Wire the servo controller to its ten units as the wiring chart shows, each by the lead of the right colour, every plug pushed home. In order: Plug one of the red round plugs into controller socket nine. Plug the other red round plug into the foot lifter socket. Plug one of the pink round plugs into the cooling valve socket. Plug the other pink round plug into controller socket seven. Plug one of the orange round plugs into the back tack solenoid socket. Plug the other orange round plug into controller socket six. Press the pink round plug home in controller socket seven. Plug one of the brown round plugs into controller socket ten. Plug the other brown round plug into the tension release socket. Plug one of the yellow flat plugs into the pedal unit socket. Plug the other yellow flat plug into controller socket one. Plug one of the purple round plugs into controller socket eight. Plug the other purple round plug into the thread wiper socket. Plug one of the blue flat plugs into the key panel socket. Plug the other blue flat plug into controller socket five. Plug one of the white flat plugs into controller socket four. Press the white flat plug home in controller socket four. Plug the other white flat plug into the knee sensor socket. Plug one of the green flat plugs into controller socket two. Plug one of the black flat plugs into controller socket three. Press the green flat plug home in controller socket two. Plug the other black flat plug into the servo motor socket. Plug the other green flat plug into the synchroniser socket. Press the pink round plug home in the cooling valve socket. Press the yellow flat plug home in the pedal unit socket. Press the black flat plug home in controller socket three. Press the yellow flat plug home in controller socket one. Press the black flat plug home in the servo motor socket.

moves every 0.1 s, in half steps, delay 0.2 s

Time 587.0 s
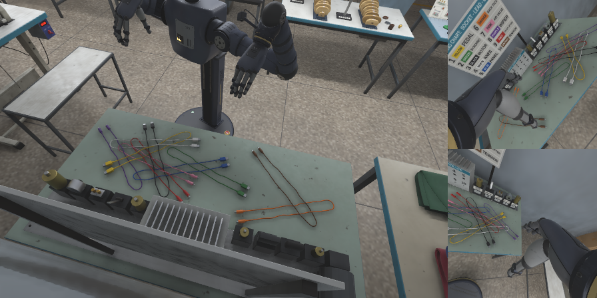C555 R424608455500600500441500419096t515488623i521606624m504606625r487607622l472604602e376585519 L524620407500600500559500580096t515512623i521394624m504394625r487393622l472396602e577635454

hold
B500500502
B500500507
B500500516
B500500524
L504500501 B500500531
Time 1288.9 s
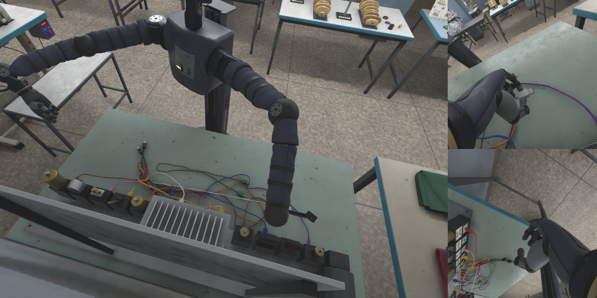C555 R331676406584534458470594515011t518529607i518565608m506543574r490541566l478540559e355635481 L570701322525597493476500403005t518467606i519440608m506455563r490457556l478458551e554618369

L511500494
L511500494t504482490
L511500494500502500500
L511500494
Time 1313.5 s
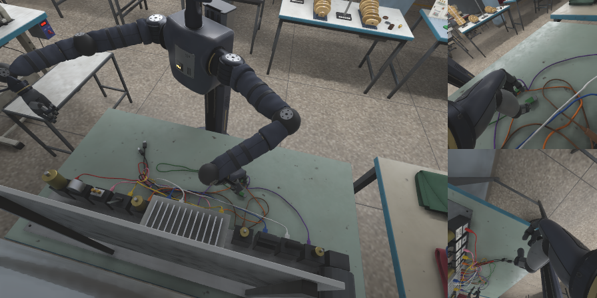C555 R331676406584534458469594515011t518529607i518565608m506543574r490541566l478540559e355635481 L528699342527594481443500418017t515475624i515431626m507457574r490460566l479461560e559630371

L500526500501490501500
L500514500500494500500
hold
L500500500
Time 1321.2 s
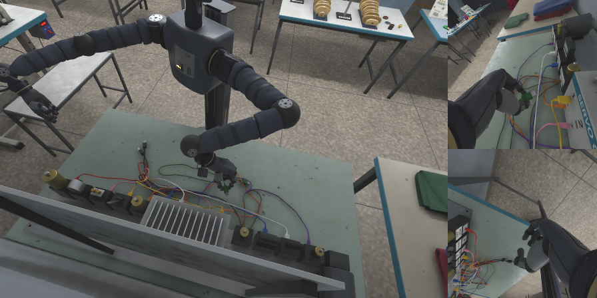C555 R331676406584534458469594515011t518529607i518565608m506543574r490541566l478540559e355635481 L511680333505595468401500485005t515468624i516441625m507455563r490457556l478459551e555618369

L473504481499528499500
L472504480499528499500
L472506480500528500500
L472510480500526500500
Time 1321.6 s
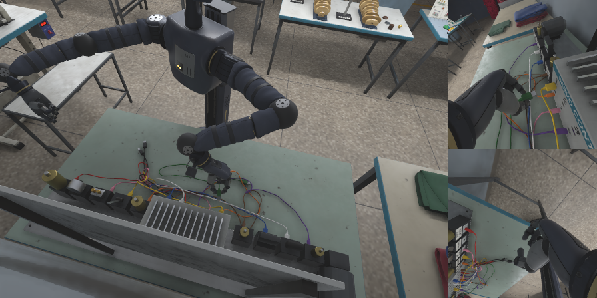C555 R331676406584534458469594515011t518529607i518565608m506543574r490541566l478540559e355635481 L505681329499594467400501506005t515468624i516441625m507455563r490457556l478459551e552618368

L473514479500522500500
L480514480500514500500
L489514483
L494512486
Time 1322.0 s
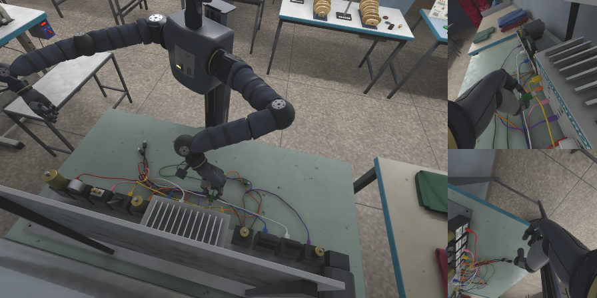C555 R331676406584534458469594515011t518529607i518565608m506543574r490541566l478540559e355635481 L499683324494595468402501521005t515468624i516441625m507455563r490457556l478459551e549617367

L496510490
L499504496t502488496
hold
hold
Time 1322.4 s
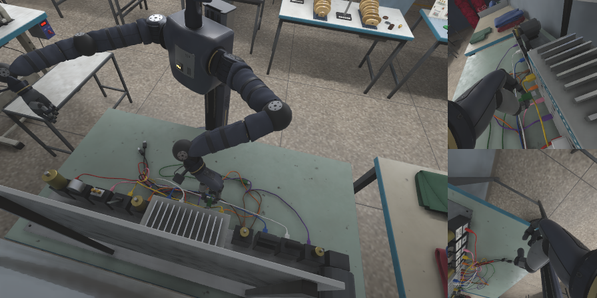C555 R331676406584534458469594515011t518529607i518565608m506543574r490541566l478540559e355635481 L498685322494595468402501521005t515468624i516441625m507455563r490457556l478459551e548618366

hold
hold
L500500497
L500500494501502501500
L500498492504502501500
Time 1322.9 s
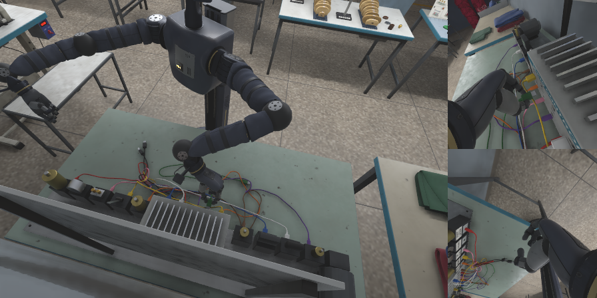C555 R331676406584534458469594515011t518529607i518565608m506543574r490541566l478540559e355635481 L498685322494595468402501521005t516468624i516441625m507455563r490457556l478459551e548618366

L500496492506502503500
L499496490506502503500
L500496492504502504500
L500498492504502504500
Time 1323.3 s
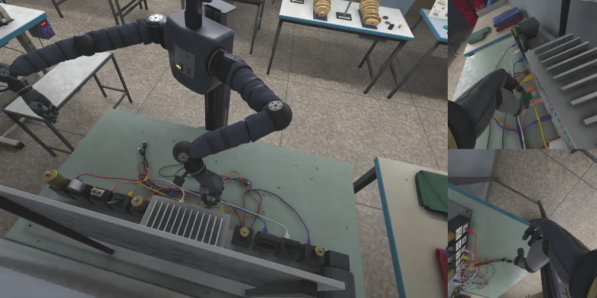C555 R331676406584534458469594515011t518529607i518565608m506543574r490541566l478540559e355635481 L498685320492595471403499523005t516468624i516441625m507455563r490457556l478459551e548618366

L500498494
hold
hold
hold
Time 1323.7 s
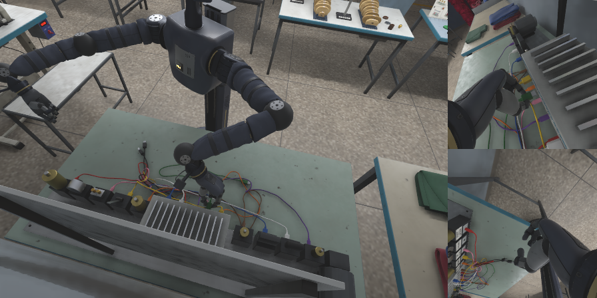C555 R331676406584534458469594515011t518529607i518565608m506543574r490541566l478540559e355635481 L498685319490596473403496524005t516468624i516441625m507455563r490457556l478459551e549618366

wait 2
L500500500501500499500
L500500497
L499500496501500499500e493492499
L499500496504500499500
L500500497
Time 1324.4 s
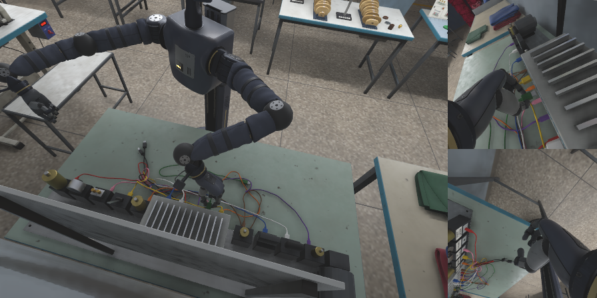C555 R331676406584534458469594515011t518529607i518565608m506543574r490541566l478540559e355635481 L498685319491596474403497524005t516468624i516441625m507455563r490457556l478459551e548617366

L500500497
L500500497
L499500496
L499500496
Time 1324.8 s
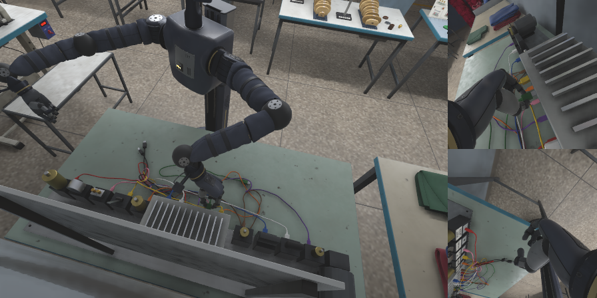C555 R331676406584534458469594515011t518529607i518565608m506543574r490541566l478540559e355635481 L498685318491597476403497524005t516468624i516441625m507455563r490457556l478459551e547617366

hold
L500500497
L499500496
L499500496
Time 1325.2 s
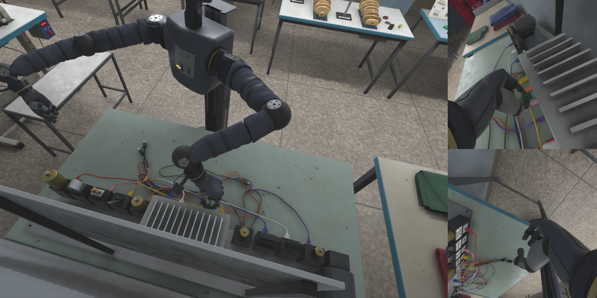C555 R331676406584534458469594515011t518529607i518565608m506543574r490541566l478540559e355635481 L497685317491597476403497524005t515468624i516441625m507455563r490457556l478459551e547617366

L499500496t502485496i502514495
L500500500t503481494i503518493
hold
hold
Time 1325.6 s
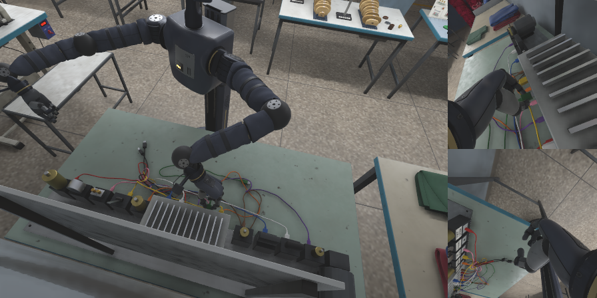C555 R331676406584534458469594515011t518529607i518565608m506543574r490541566l478540559e355635481 L497685317491597476403497524005t515468624i516441625m507455563r490457556l478459551e547616366

hold
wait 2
L500500497t503485495i503515495
L499500493t503484495i503516494
L496500490t504482494i503518493
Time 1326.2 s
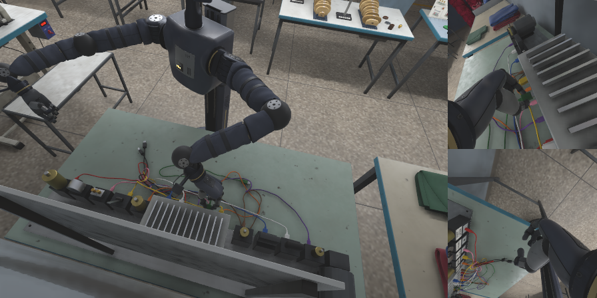C555 R331676406584534458469594515011t518529607i518565608m506543574r490541566l478540559e355635481 L497685317491597476403497524005t515468624i516441625m507455563r490457556l478459551e547617365

L497502489t504479492i503522491
L497502489t505475490i504525489
L497500489t506472488i506528487
L497500489t507469486i506531484
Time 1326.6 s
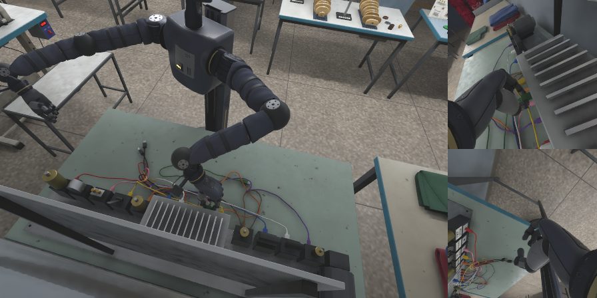C555 R331676406584534458469594515011t518529607i518565608m506543574r490541566l478540559e355635481 L497685316491597476403497523004t514467624i516441626m507455563r490457556l478459551e546616365

L496500487t508467484i506534481
L494502486i507534482
L494502486
L494500483t510467484
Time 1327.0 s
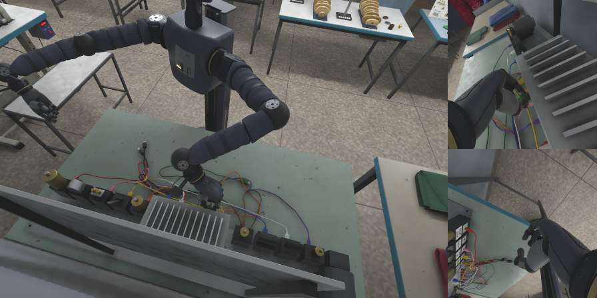C555 R331675407584534458469594515011t518529607i518565608m506543574r490541566l478540559e355635481 L497685315492597476403497523003t512466623i516441625m507455563r490457556l478459551e545616365

hold
L494502483
L494502483
L493502482t513467484
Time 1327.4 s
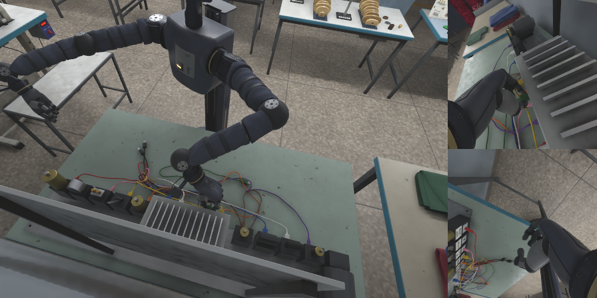C555 R331675407584534458469594515011t518529607i518565608m506543574r490541566l478540559e355635481 L497685315492597476403497523003t510466623i516441626m507455563r490457556l478459551e545616365

hold
L494502483t508468485i507535481
hold
hold
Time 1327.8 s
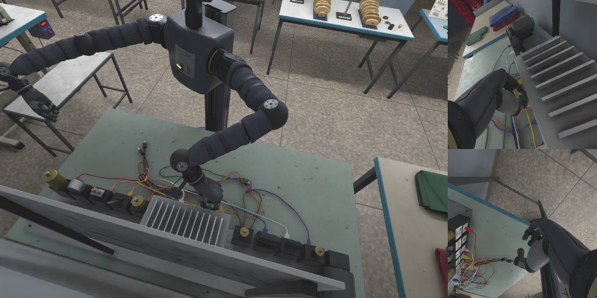C555 R331675407584534458469594515011t518529607i518565608m506543574r490541566l478540559e355635481 L497685314492597476403497523003t510466623i516441626m507455563r490457556l478459551e544616365

hold
L494502486
L494502486t511468485
L494502486
